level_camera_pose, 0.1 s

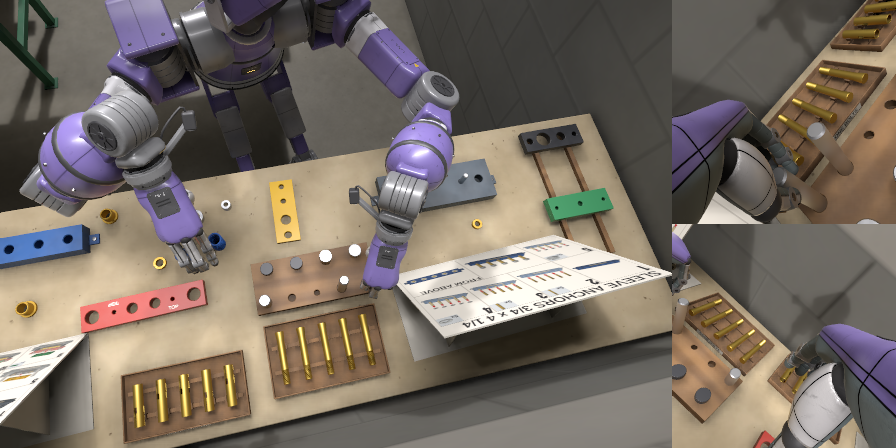R -207 671 201, 0 100 0, 41 0 -91, 96, tips 15 -12 123, 21 106 124, 4 106 125, -13 107 122. L 106 815 155, 0 100 0, 19 0 98, 11, tips 15 -33 124, 24 -59 125, 6 -60 125, -10 -40 59. Base. Camera 920, 4 95 31, 100 -4 0
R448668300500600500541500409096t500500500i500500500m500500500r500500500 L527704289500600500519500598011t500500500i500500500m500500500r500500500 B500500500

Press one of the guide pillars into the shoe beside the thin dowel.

L527701289500600500519500598000t502480492i498511496m500509496r500499498
